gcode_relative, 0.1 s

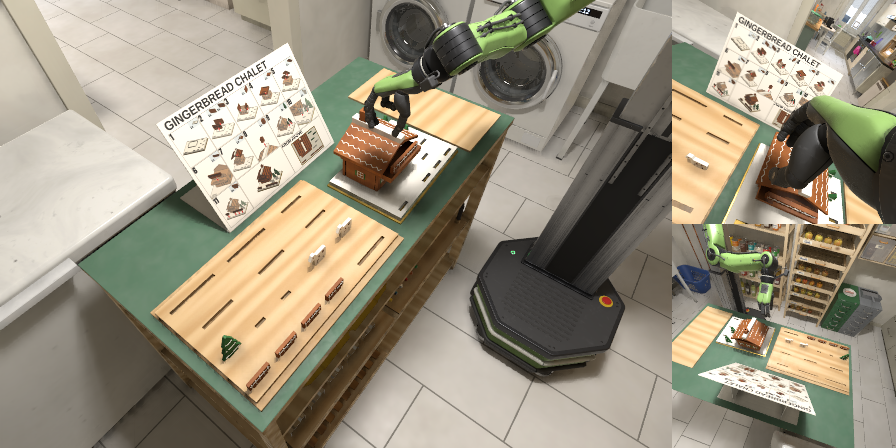R 503 -508 255, 14 0 -99, 0 -100 0, 39, tips 15 20 124, 24 74 125, 6 74 125, -10 40 66. Base. Camera 1140 -140 836, -49 -39 -78, -61 79 -1

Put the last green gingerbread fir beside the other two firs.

G91 G1 X0.0 Y0.0 Z0.0 A0.0 B0.0 C0.0 S38.9
M100 (base) 31.2 0.0 0.1
